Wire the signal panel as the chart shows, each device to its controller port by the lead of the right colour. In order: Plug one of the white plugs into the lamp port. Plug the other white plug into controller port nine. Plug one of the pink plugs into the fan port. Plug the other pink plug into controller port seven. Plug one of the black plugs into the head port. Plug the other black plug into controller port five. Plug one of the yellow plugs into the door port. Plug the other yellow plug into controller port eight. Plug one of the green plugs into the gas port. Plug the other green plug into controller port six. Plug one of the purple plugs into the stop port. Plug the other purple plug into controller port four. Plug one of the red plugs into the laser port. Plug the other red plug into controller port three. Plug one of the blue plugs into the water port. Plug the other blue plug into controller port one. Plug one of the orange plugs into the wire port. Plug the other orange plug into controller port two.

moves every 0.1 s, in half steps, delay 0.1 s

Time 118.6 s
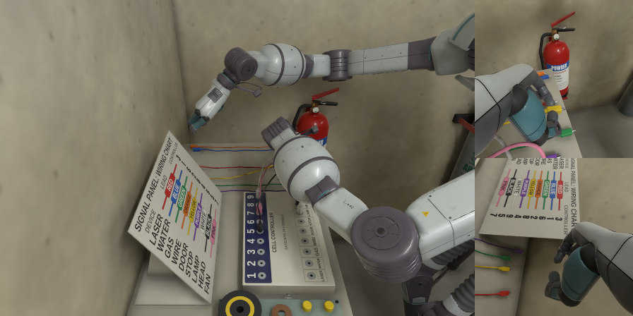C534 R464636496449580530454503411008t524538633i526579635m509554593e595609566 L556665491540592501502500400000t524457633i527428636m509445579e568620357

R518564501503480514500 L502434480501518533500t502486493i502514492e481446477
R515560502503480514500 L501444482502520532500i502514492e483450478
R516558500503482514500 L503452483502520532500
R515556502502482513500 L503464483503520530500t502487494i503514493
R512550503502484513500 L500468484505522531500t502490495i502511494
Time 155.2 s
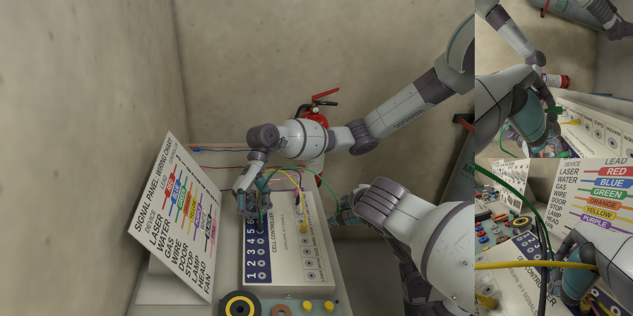C534 R513674430532581450417499445000t522543633i527571636m509556579e612663524 L559647403451577541435500424000t523457633i527429636m509444578e626581271

Rt504520490i503482489
hold
Ri504482489
R499506497
R499510497
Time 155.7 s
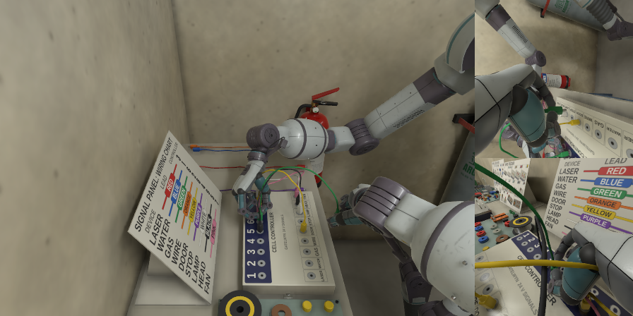C534 R513674430532581450417499445000t521543633i527571636m509556579e612663524 L559647403451577541435500424000t523457633i527429636m509444578e626581271

R500514500
R500516500
R498518499
R498520499
R501522498
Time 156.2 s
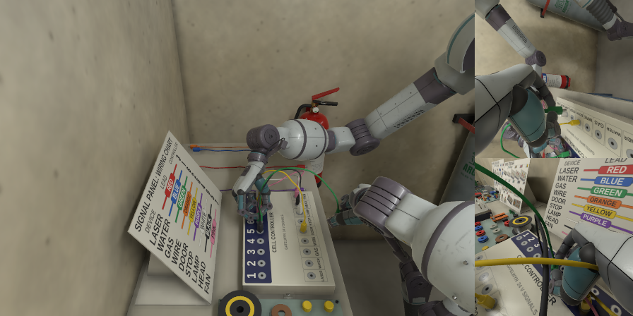C534 R512675430531581450417498445000t522543633i527571636m509556579e612663524 L559647403451577541435499424000t523457633i527429636m509444578e626581272

R501522498
hold
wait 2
R500512500t505519491
R500506500t504514493i503488492m500499503
R500504500t503503498i501499497m500500507
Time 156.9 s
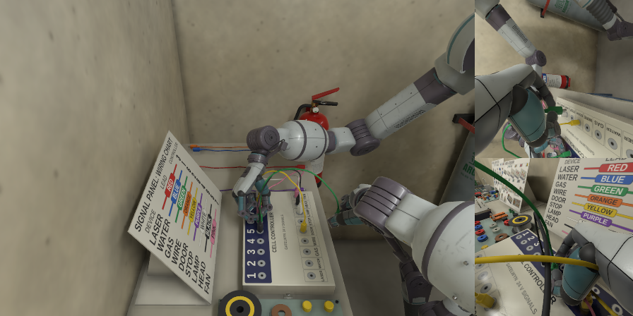C534 R513676430531581450417498445000t522543633i527571636m509556579e612663524 L559647403451577541435500424000t523457633i527429636m509444578e626581271

Rt502496500i499506499m500497510
R499500497t502494501i499508500m500499510
Rt501494501i498507501m500500507
R500496500i499503501
R500494500t500499500
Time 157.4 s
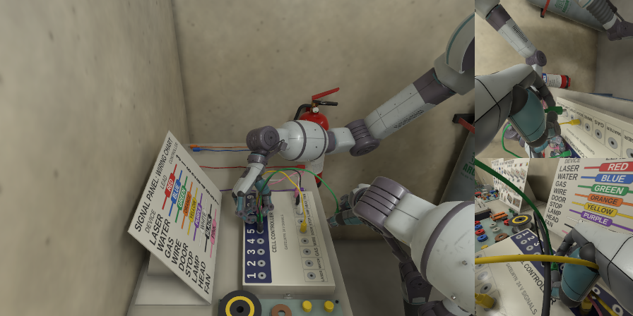C534 R512676429532581450417499445009t524537633i526580635m509554592e612663524 L558647403451577541435500424000t523457633i527429636m509444578e627581271

R499472502t500501500i500499500
R496450502 L500502500502500501500
R481432508502498501500 L497504493511502504500
R466432514504494500500 L494510487519504507500
R444436527508490502500 L490516482524506510500t502490496i501510494m500500501
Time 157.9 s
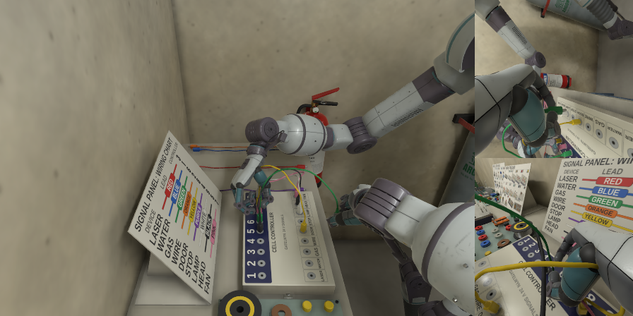C534 R510665431532581451417498444009t524538633i526579636m509554593e606658525 L558647402450574545435502424000t523457633i527429636m509444578e630582270

R430444540511484504500 L483522485526504511500t502491497i501509495
R431446538512476507500 L472532488527504509500t502490496i502510494
R440446527509470508500 L463542492525504508500t503489495i503512493
R457454514508464507500 L459548499517502506500t502491496i502509495m500500499
R470462508506462506500 L459548503t502490496i502511494e481554519
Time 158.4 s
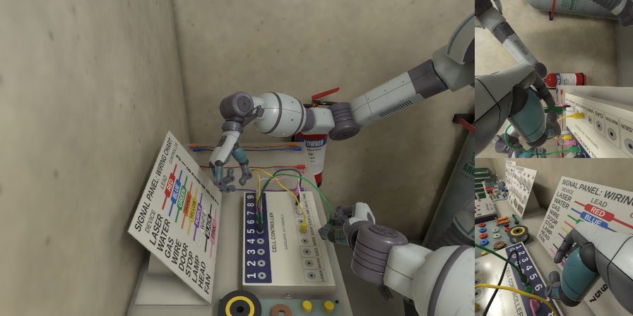C534 R494651439536586464430500429008t524538633i526579636m509554593e586640522 L552654400447558562431513429000t523457633i528429636m509444579e632591271

R483470501505460503500 L456550511t502491496i501509495e478562524
R490480501503464502500 L460550516e479566527
R496490500502476501500 L474532512i501510494
L491514504t502489495i502512493m500500501
R500498500 L500498500501500503500t502490496i502510494
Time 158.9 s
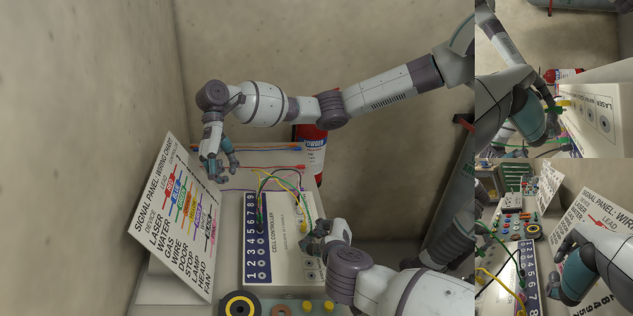C534 R491646440542588478453500412008t524538633i526579636m509554593e577630517 L542665402447556563431514429001t523457633i527429636m509444578e627603276

Lt502491496i502509495
L502500501
R500502500
hold
R500502500 L498502499
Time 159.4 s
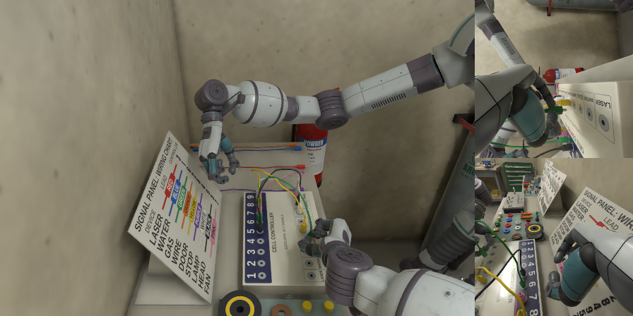C534 R491645440542588478453500412008t524538633i526579636m509554593e577630517 L542664402446556563431514429000t524457633i528429636m509444579e628603276

R498504499 L498502499
hold
hold
hold
L500510500501500498500
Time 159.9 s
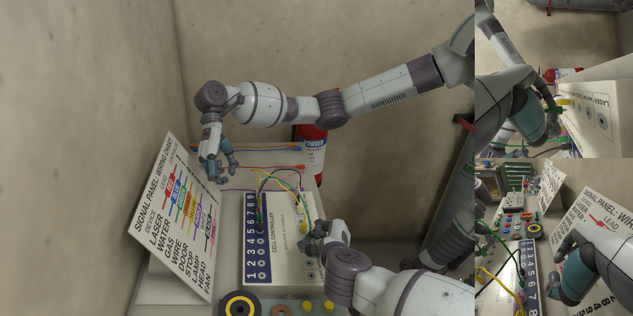C534 R491646440542588478453500412008t524538633i526579636m509554593e577630516 L542664402446556563431514429000t524457633i528429636m509444579e627604276

L500520500501500494500e501520505
L500524500501500494500e502528508
L498522499503500495500e502526508
L498518499
L500516500
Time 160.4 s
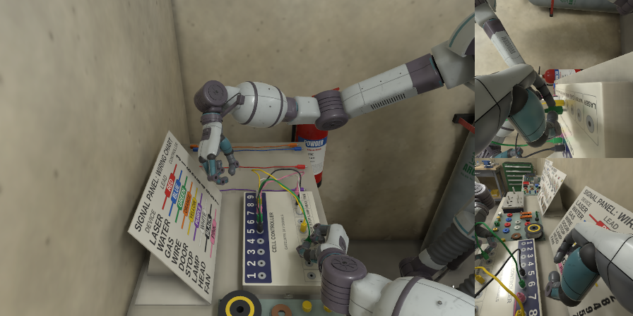C534 R491646440542588478453500412008t524538633i526579636m509554593e577630516 L542670402449556565431518430000t524457633i528429636m509444579e628609278

L500512500
L500510500
L500510500
L500510500e504514505
L500508500e507516504
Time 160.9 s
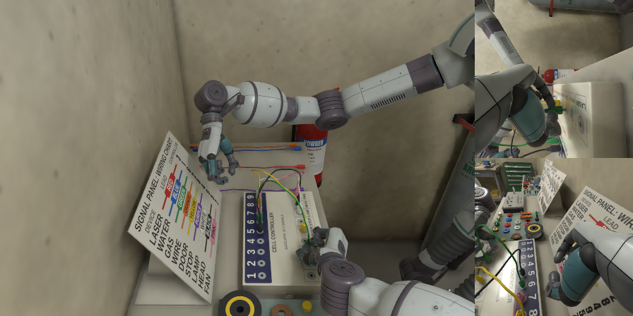C534 R491646440542588478453500412008t524538633i526579636m509554593e577630516 L542672402449556565431518430000t523457633i528429636m509444579e628611278

L500508500t502490496i502511494e505516503
Lt502488495i502513493e503510502
R499500502 Lt502486494i502514492
L497506501t503484493i502516491
Lt503483492i502518490
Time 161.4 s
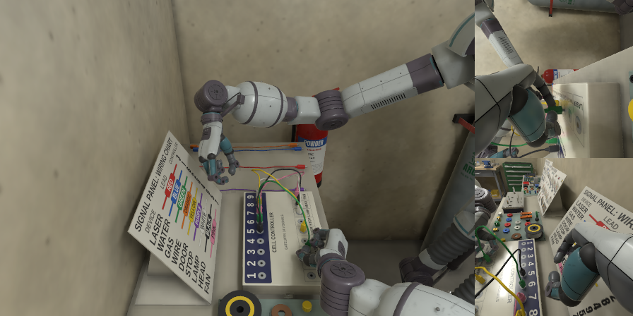C534 R491646440542588478453500412008t524538633i526579636m509554593e577630516 L542673402449556565431518430000t523457633i528428636m509444579e629613279

L499508502t504482491i503519489
L497510501
L497514501
L499514502
L499516502
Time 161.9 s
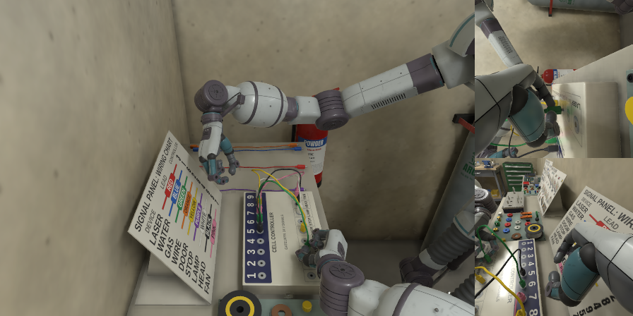C534 R491646440542588478453500412008t524538633i526579636m509554593e577630516 L542674402449556565431518430000t521457633i527428636m509444579e629613279

L497518501
L497520501
L497518501
L497516501
hold
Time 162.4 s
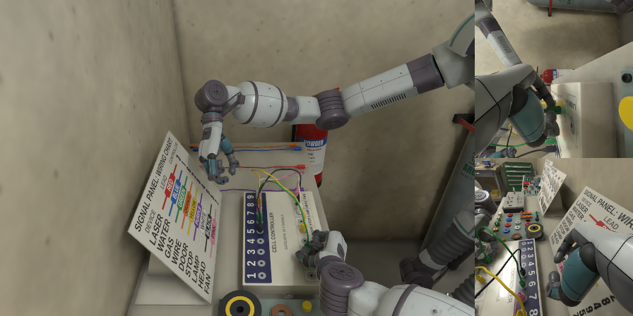C534 R491646440542588478453500412008t524538633i526579636m509554593e577630516 L542675402449556565431518430000t521456632i527428636m509444579e629614280

hold
hold
L497508501t504487494i503515492
L500504500t501495498i501505497
L499502502t500501500i500499500
L497500501
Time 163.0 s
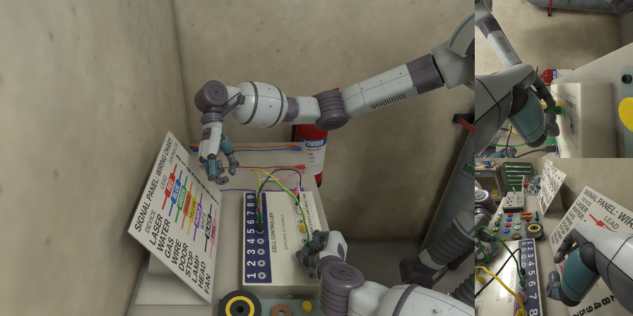C534 R491646440542588478453500412008t524538633i526579636m509554593e577630517 L542675402449557564431518430000t520457632i527427636m509444579e629614279

Lt500502500
L500498500i500499500
Lt500503500i499497500
R501500503 L500494500t501505500i499493499m500501504
R499494518501500503500 L502474501t502504501i499495499m500500507
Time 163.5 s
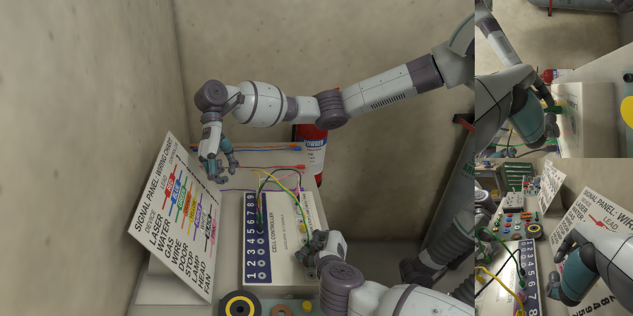C534 R491646440542588478453500412008t524538633i526579636m509554593e577630517 L542674402449556565431518430006t521461632i526423636m509445580e629614279

R496486537503500507500 L504448500t503502501i500498499m500500507
R494476557505500510500 L519434500494500499500t502499501i500501500m500500507e506452478
R495474562506500513500 L533436499489500498500i500501500m500501506e510444476
R497482545 L527458498t501499500m500501505e508460484
Le504488493
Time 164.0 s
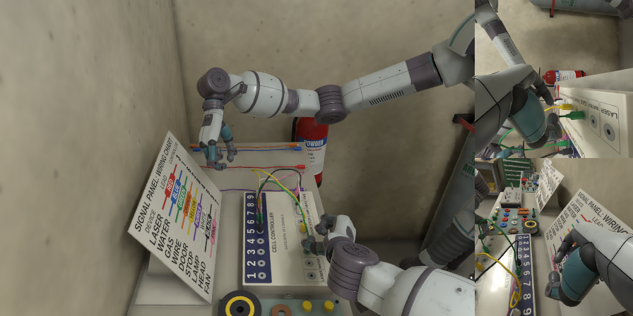C534 R490640453534592481453500412008t524538633i526579636m509554593e579627525 L547660402449560562431514429008t523461633i526421636m509446591e631604275

Lm500500502
hold
hold
hold
R504500505 L505500503
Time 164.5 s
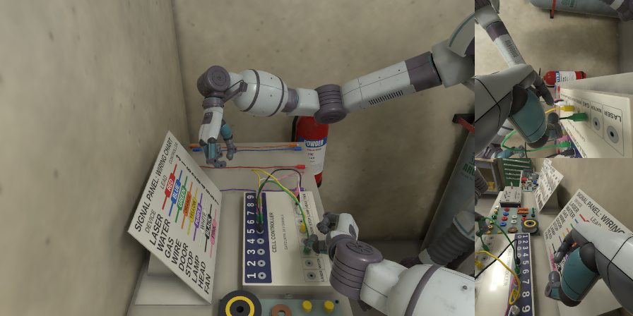C534 R489641452535592481453500412008t524538633i526579636m509554593e578628525 L547660402449560562431515429007t524461633i526421636m509446593e631604275

hold
L502500501
hold
R501500498
hold
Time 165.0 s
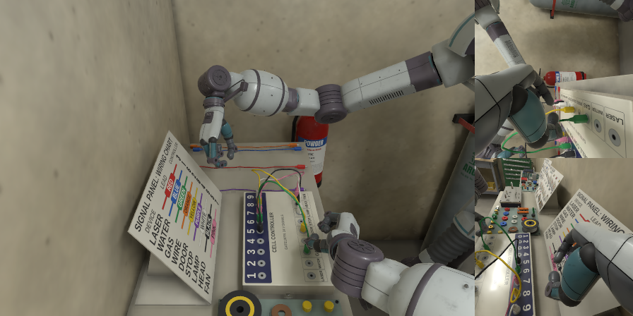C534 R490641453535592481453500412008t524538633i526579636m509554593e579628525 L547660402449560562431515429007t524461633i526421636m509446593e631604275

R499494513502500504500 L518492497491502499500t500504500i500497499
R494486534507500509500 L548476494476504497500t500508501i499493500
R493476551508500514500 L568464492466504494500t500510501i499491500
R494474557508500514500 L571464494464502490500t500510500i499490500
R492478560508500514500 L558472497465500484500t499511505i498490505
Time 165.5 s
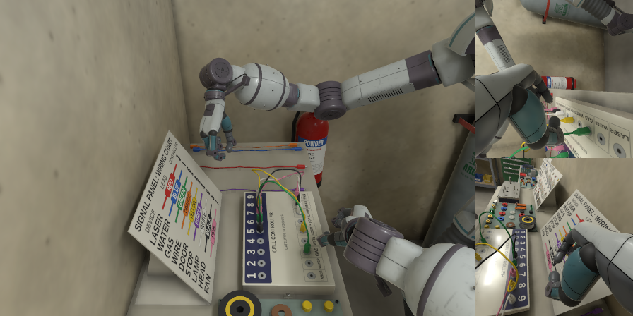C534 R488637462527595486453501412008t524538633i526579636m509554593e580626531 L559655400452573550430503429023t524472634i525412635m509446593e633594271

R487478557509500517500 L537476501468500476500t498511510i498493508
R483480555509500517500 L520478510472496474500t496511514i497490514
R484486546509500517500 L514480520473490472500t498508513i498494513
R486488538509500517500 L511482528475486471500t502508509i499490509e432496532
R489492533509500517500 L511482532477486472500
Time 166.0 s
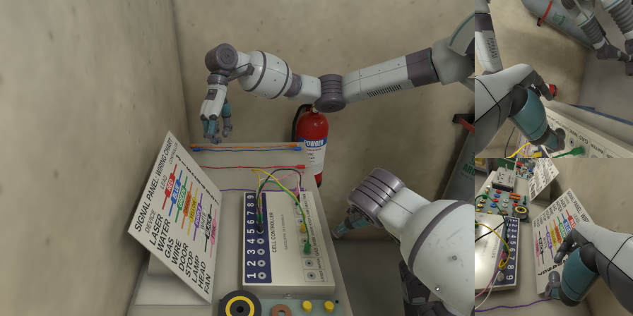C534 R484632475512599493453500412008t524538633i526579636m509554593e582623539 L567650402468591526435499424047t522488652i521396653m509446593e621592276

R489494531509500517500 L510484534478484471500t501503501
R489496526507498516500 L510488538480482472500t499502500
R486496527507498516500 L508488542481480473500t499502500
R484496527509498517500 L507488544483478474500t499501500
R485496526509498517500 L506490548484478472500
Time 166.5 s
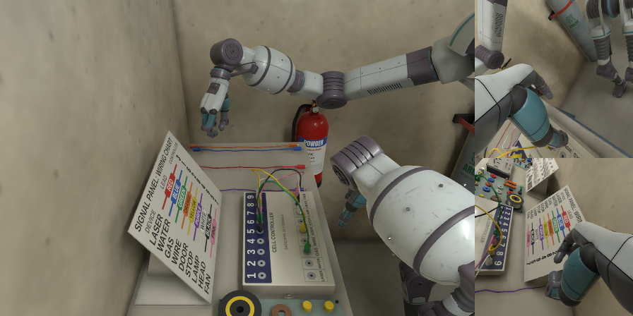C534 R480631482500600499454499411008t524538633i526579636m509554593e584622543 L570647410487599508447500415053t522492653i521392655m509446593e607593284

R485496526508498519500 L506492552486476473500
R481496528508496521500 L505492559488476474500e441502551
R477496531509496524500 L502492567489474475500e443502552
R474494528509496528500 L500496577493474477500e444506558
R471498529509494531500 L494500587496474484500
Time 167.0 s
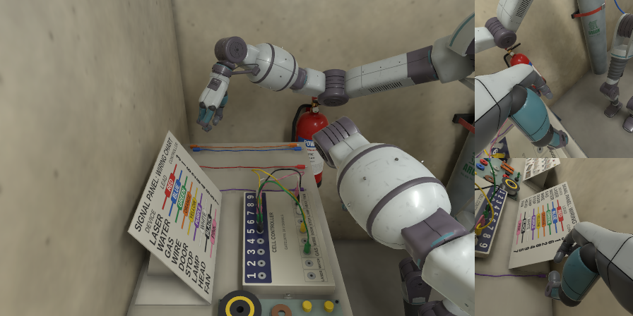C534 R474630490481598507456498410008t524538633i526579636m509554593e587622547 L572645425511599495467499406052t522492653i521392655m509446593e592594297

R470496526508494533500 L480504595499476490500
R472496520508494530500 L463510597501478494500
R474500512507494527500 L448516595502482497500e449516574
R476500509506496525500 L439518590503484499500e453512574
R479500504504496521500 L434522586503486499500e458514575
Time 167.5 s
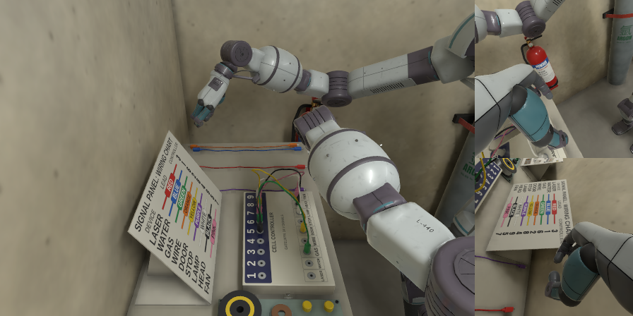C534 R465629495454588512463493407008t524538633i526579636m509554593e592626551 L562648451521598497487500401052t522492653i521392655m509446593e575598320

R483496501503496518500 L433522585504486500500e462516575
R490500501502498513500 L430528582503488502500
L428532578503488502500
R499500502 L428540573503490499500
L428552566502494497500
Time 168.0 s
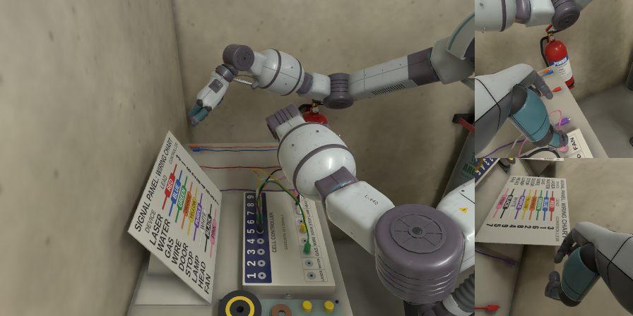C534 R462628496446583512465491407008t524538633i526579636m509554593e593627551 L544655472524597501497502400052t522492653i521392655m509446593e566603340

L437570551501496494500e489536573
L452590534502498489500e499546560
L471582518501500491500e506542541
L488548504
hold
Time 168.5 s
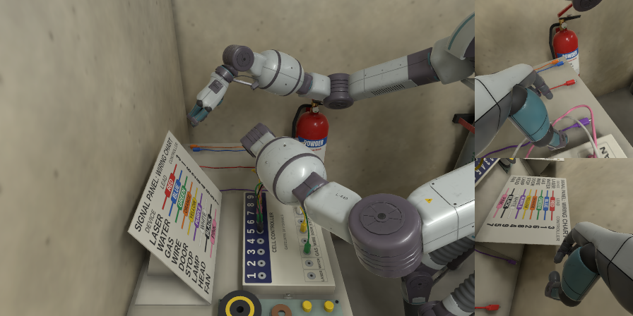C534 R462629496446583512465491407008t524538633i526579636m509554593e593627551 L534673481532595501499502400052t522492653i521392655m509446593e565613355

hold
hold
hold
R497500501 L498502499
R496500500 L497502498
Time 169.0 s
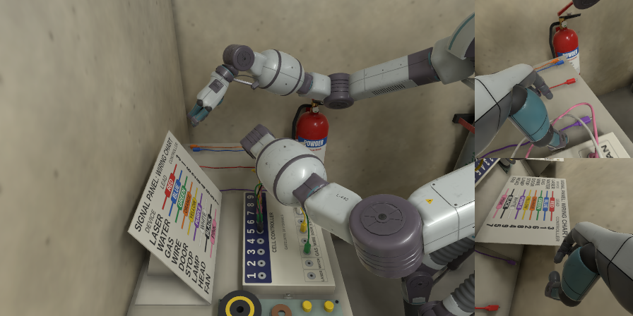C534 R462628496446583512465491407008t524538633i526579636m509554593e593627551 L534672481531595502499502400052t522492653i521392655m509446593e565613355

R497500498
hold
hold
hold
L500482500
L501462503501498498500
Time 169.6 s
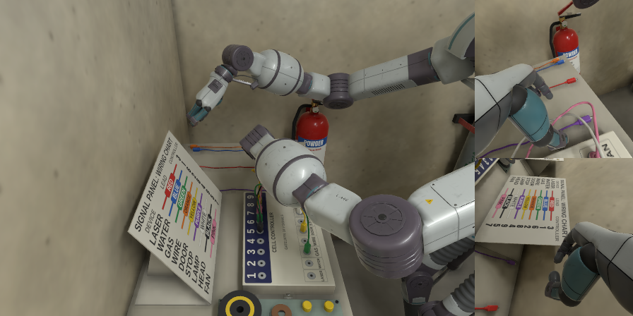C534 R462628495446583512465491407008t524538633i526579636m509554593e593627551 L534672480531595502499502400052t522492653i521392655m509446593e565613354

L505450508
L510458515
L511468532e490482517
L513480548e488486532
L515494556e490496540
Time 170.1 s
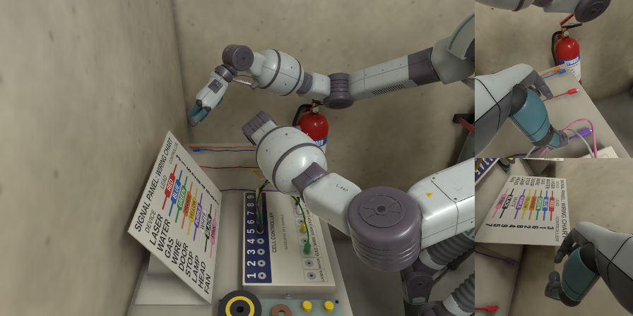C534 R462628495446583512465491407008t524538633i526579636m509554593e593627551 L536662485531595502500503400052t522492653i521392655m509446593e563609355

L517510557e493506543
L517526550e497514540
L516538540e504520533
L517550522e509526517
L517554506e511528502
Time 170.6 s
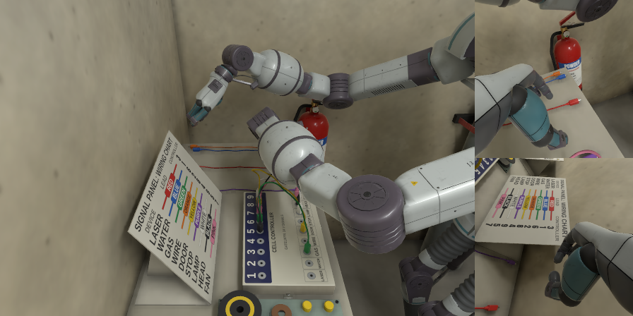C534 R462628496446583512465491407008t524538633i526579636m509554593e593627551 L540668498532595502500502400052t522492653i521392655m509446593e562610366

L516556489e514530485
L515550474e515526474
L513532459e516516458
L510516448e515508448
L505508452e512504453
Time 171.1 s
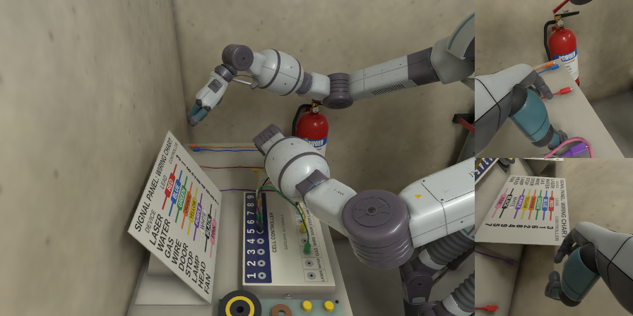C534 R462628496446583512465491407008t524538633i526579636m509554593e593627551 L544679490531595502500503400052t522492653i521392655m509446593e566617360

L501504463e509500466
L500510477500500500500
L499518486t500501500
L502520501
L501512514
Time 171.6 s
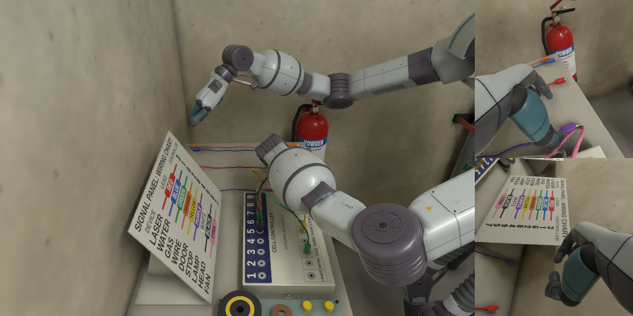C534 R462629495446583512465491407008t524538633i526579636m509554593e593627551 L545683485531595503500503400053t522492653i521392655m509446593e568618355

L502504524
L500502528
L497500528
L494500529
L492500528
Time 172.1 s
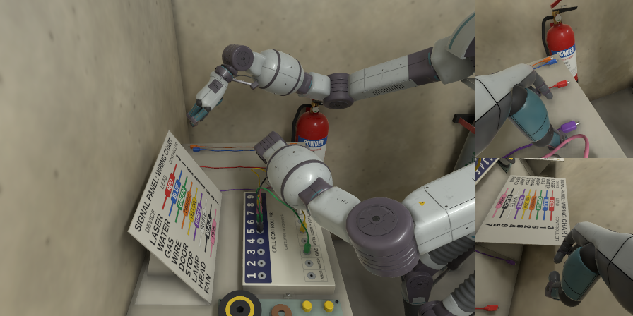C534 R462628495446583512465491407008t524538633i526579636m509554593e593627551 L544683492531595502500503400053t522492653i521392655m509446593e566619361

L492500525
L495500516
L497500505
hold
hold
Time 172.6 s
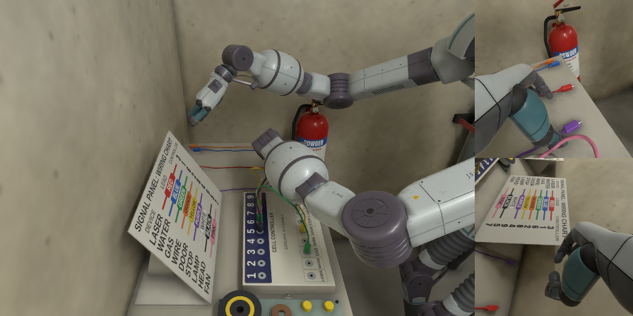C534 R462628495446583512465491407008t524538633i526579636m509554593e593627551 L543683495531595502500503400053t522492653i521392655m509446593e566620365

hold
hold
L502500501
hold
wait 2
L499494497501500498500t500496500i500504500e497492498
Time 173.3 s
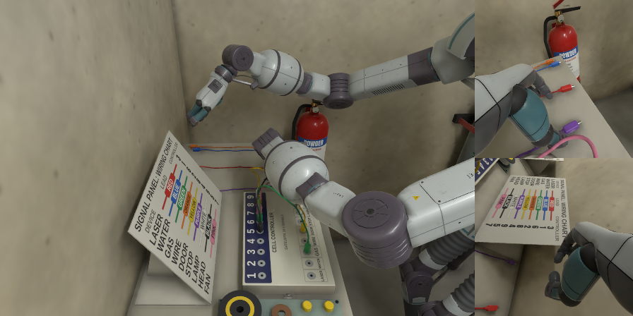C534 R462628495446583512465491407008t524538633i526579636m509554593e593627551 L543683495531595502500503400053t522492653i521392655m509446593e566620365

L497486493500500496500t500494497i500507494
L496482491500500493500t501490491i501510489
L496486491501502491500t502489483i502509484
L496490488500502488500t502491484i503508487
L495494485499500486500t501493489i502509492
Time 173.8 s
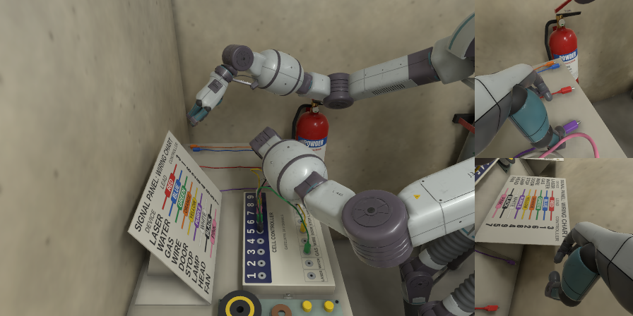C534 R462628495446583512465491407008t524538633i526579636m509554593e593627551 L543680494535594503500503400035t523481644i523404643m509446593e566618364

L493500484499498483500t500493496i501509497
L491502483500498481500t500491499i501510500
L492504481498496480500t500492500i501505500
L491504480498494480500i500505500
L490506482498490480500t500495500i500504500
